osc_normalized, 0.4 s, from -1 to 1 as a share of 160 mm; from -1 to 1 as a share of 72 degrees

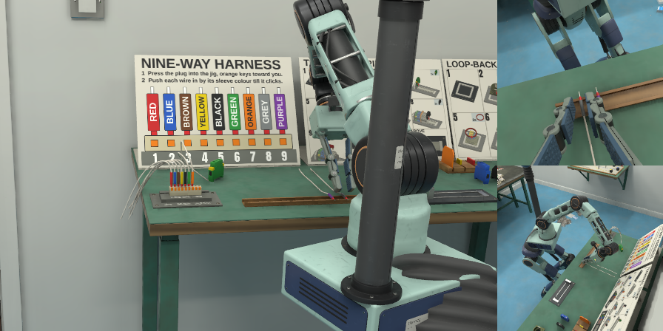R 377 -207 43, -61 22 -76, 35 94 0, 20. Base. Camera -752 818 520, 79 -54 -28, -55 -83 5

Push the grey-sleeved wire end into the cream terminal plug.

[-0.003, -0.007, -0.055, 0.000, 0.000, 0.000, 0.71, 0.000, 0.000, 0.000]
